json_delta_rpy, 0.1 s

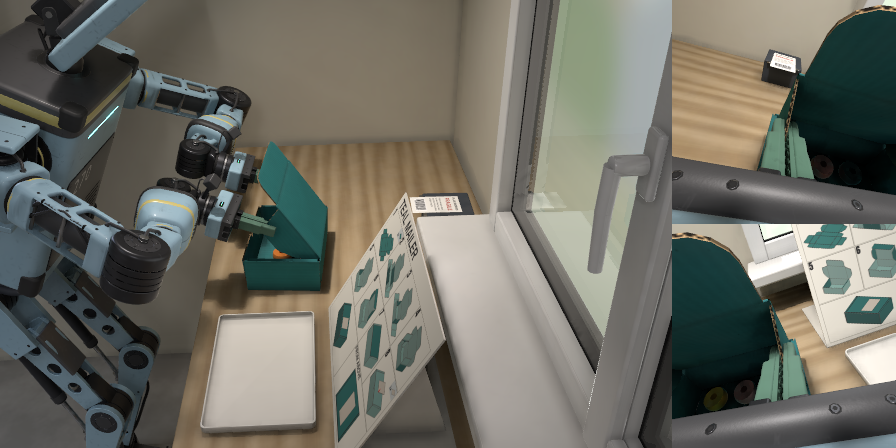R 509 -101 144, 95 -2 -30, -3 -100 -4, 2. L 503 108 144, 95 5 -30, 7 -100 3, 2. Base. Camera 753 -1312 876, -8 86 -51, 100 8 -2

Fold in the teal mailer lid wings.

{"right": {"grip": 0.38}, "left": {"grip": 0.00}}
